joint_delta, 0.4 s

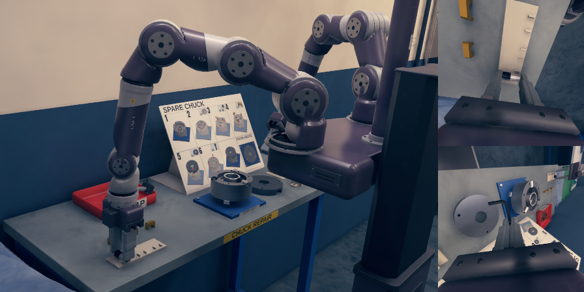R joints 21 26 58 76 53 55 -68, 389 -161 144, -2 70 -71, -1 71 71, 5. L joints 48 63 5 103 -2 9 45, 314 471 33, 0 0 -100, -100 -3 0, 38. Torso joints 857. Base. Camera -486 1050 616, 64 -71 -30, -73 -68 7

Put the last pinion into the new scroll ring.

R500500500500500500500495 L496476501520501504493494 B500500500
